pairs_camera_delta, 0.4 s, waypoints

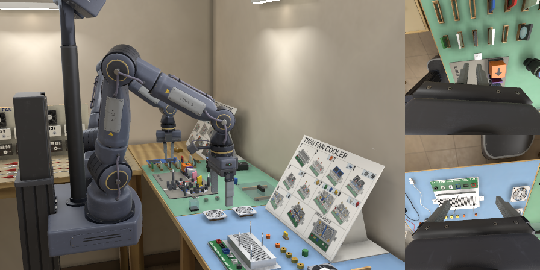R 55 174 1292, 0 98 21, -31 -20 93, 110. L -154 97 2038, 1 98 21, 99 -3 10, 18. Base. Camera 605, 0 -98 -21

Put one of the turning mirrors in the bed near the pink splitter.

R: position x=+0 y=+0 z=+0 | L: position x=-43 y=+4 z=+49 rotation rx=+0.3 ry=-11.6 rz=-2.4 | base forward=+0 left=+0 turn_left=+0.0
